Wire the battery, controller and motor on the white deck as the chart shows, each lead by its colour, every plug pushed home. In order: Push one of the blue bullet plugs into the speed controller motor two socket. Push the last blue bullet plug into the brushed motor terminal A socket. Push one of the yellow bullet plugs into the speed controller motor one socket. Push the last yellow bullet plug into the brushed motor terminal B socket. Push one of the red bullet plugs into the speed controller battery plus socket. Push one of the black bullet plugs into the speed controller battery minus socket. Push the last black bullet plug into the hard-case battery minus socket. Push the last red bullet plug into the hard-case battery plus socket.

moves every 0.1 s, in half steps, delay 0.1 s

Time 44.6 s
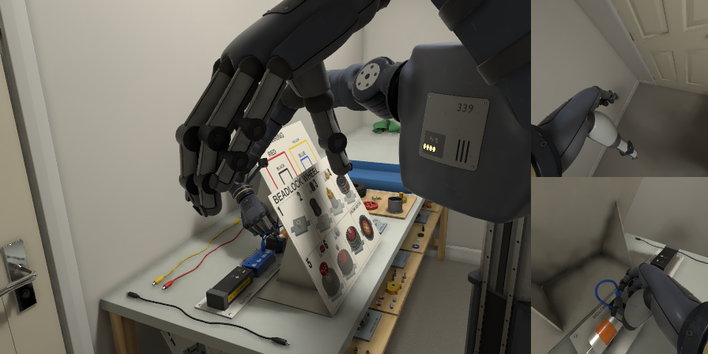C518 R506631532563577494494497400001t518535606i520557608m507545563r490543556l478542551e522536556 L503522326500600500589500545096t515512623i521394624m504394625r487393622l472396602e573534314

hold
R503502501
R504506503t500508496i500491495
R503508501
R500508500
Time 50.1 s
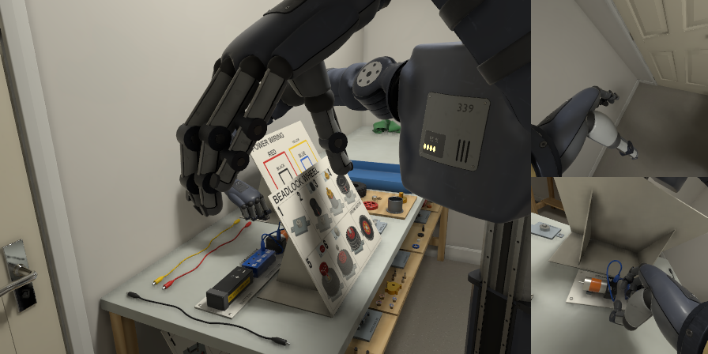C518 R492625543523597511573491432012t517527607i517566608m506543574r490540566l479539560e522534556 L503522326500600500589500545096t515512623i521394624m504394625r487393622l472396602e573534314

R493498512494462505500
R493500512494462505500
R493500512496462504500
R493500512496462504500
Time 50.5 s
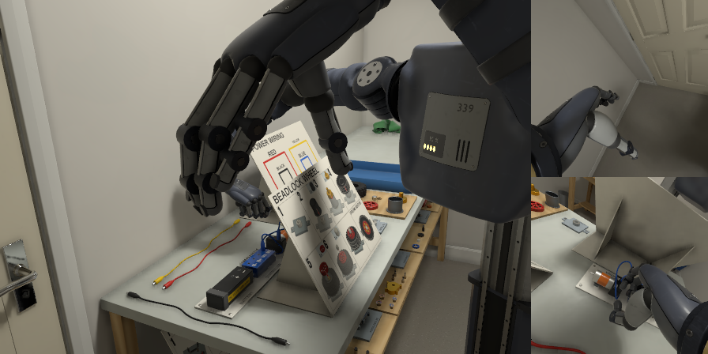C518 R490625546513598512591493459012t517527607i517566608m506543574r490540566l479539560e521534556 L503522326500600500589500545096t515512623i521394624m504394625r487393622l472396602e573534314

R495500512495462503500
R495500512495462503500
R493500512494460501500
R493500512496460500500
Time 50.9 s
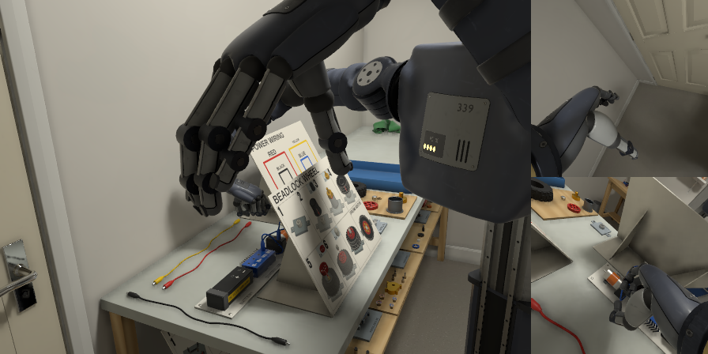C518 R489625548508599511599494487012t517527607i517566608m506543574r490540566l479539560e521535555 L503522326500600500589500545096t515512623i521394624m504394625r487393622l472396602e573534314

R493502512495462498500
R493502512495462498500
R493502512495462498500
R494502514496462497500
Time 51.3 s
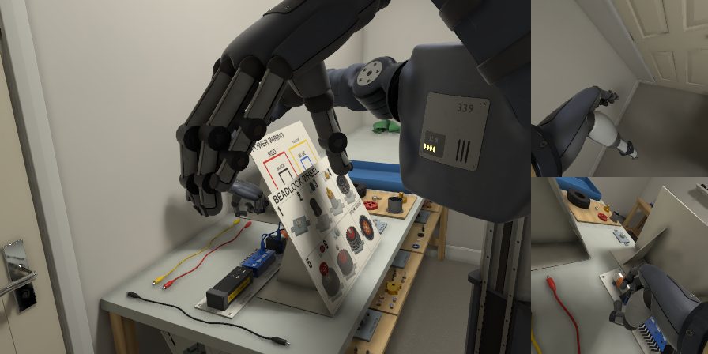C518 R487625551506599509599493512012t517527607i517566608m506543574r490540566l479539560e521535555 L503522326500600500589500545096t515512623i521394624m504394625r487393622l472396602e573534314

R494502514497462495500
R493502512496460493500
R491500513496460493500
R492500515496462493500
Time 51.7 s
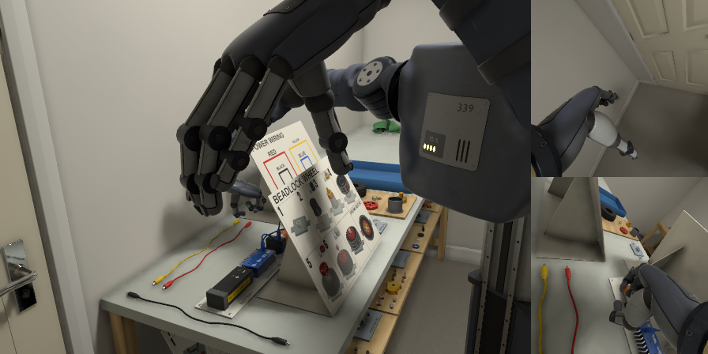C518 R485626554507599507591490541012t517527607i517566608m506543574r490540566l479539560e520535555 L503522326500600500589500545096t515512623i521394624m504394625r487393622l472396602e573534314

R494502514496462493500
R494502514496462491500
R492502515497464490500
R492502515499464489500
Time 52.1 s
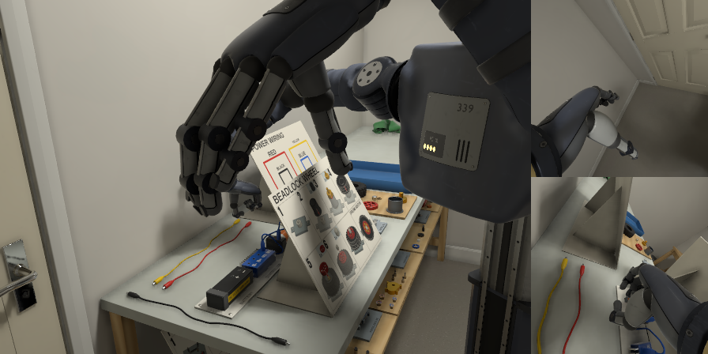C518 R484626557511599507575487565012t517527607i517566608m506543574r490540566l479539560e520535555 L503522326500600500589500545096t515512623i521394624m504394625r487393622l472396602e573534314

R491502513498462487500
R493502512498462487500
R494502514499464485500
R495502516499464485500
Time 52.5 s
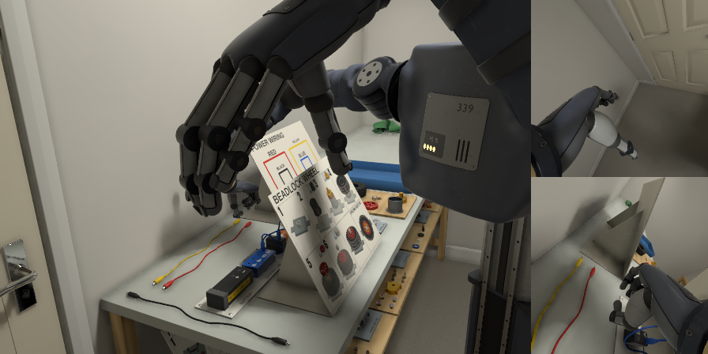C518 R482627560518598509553482583012t517527607i517566608m506543574r490540566l479539560e520536555 L503522326500600500589500545096t515512623i521394624m504394625r487393622l472396602e573534314

R492504515499464485500
R492504515501466484500
R492504515500466482500e495496498
R493504517500466482500
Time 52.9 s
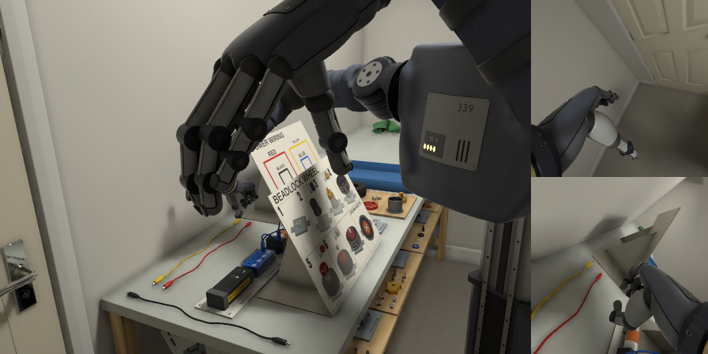C518 R481627564528595516523477595012t517527607i517566608m506543574r490540566l479539560e519537554 L503522326500600500589500545096t515512623i521394624m504394625r487393622l472396602e573534314

R492504515502466481500
R495504516504466480500
R492504515502466481500
R494506514504466480500
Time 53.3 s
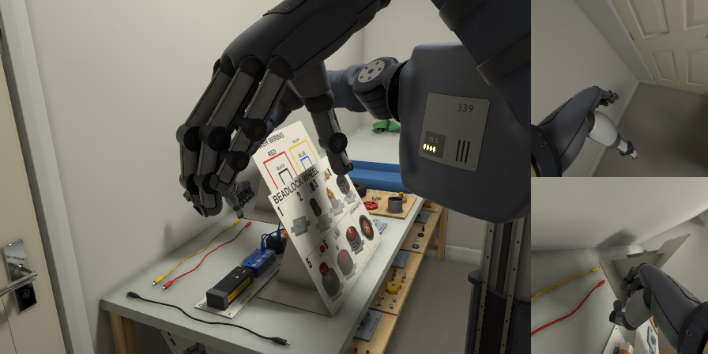C518 R480628567535590524499475597012t517527607i517566608m506543574r490540566l479539560e519537554 L503522326500600500589500545096t515512623i521394624m504394625r487393622l472396602e573534314

R495506516505468479500
R495506516505468479500
R495506516507468479500
R495506516506468477500
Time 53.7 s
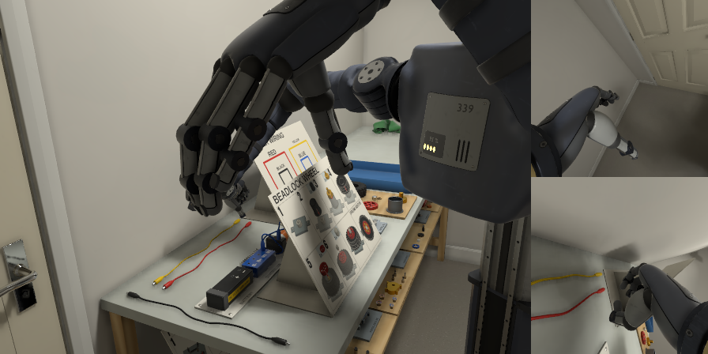C518 R479629571542584536471475593012t517527607i517566608m506543574r490540566l479539560e519538554 L503522326500600500589500545096t515512623i521394624m504394625r487393622l472396602e572534314

R493506521506470477500
R493508526504470476500
R494510528498474474500
R493510530490480471500
